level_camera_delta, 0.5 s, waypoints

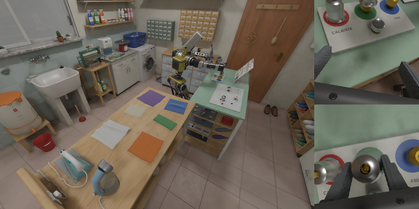R 979 855 1836, 36 91 -20, -49 0 -87, 46. L 872 845 2015, 34 63 -70, -90 0 -44, 110. Base. Camera 1797, 0 63 78, 100 -1 0

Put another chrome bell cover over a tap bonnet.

R499512501500500500495 L500500500 B500500500
